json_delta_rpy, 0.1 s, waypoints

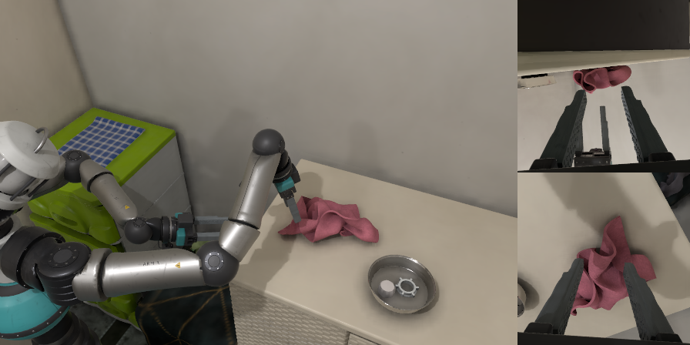R 440 -480 103, 18 -18 -97, 71 70 0, 48. L 370 -328 35, 62 -75 -24, 77 64 2, 42. Camera -253 -767 878, 66 36 -65, 45 -89 -4

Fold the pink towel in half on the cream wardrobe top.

{"right": {"position": {"x": 8.2, "y": -9.1, "z": -43.3}, "rotation": {"roll": -0.3, "pitch": -0.1, "yaw": -0.4}}, "left": {"position": {"x": 0.4, "y": 0.4, "z": 0.0}, "rotation": {"roll": 0.1, "pitch": 0.2, "yaw": 0.2}}}
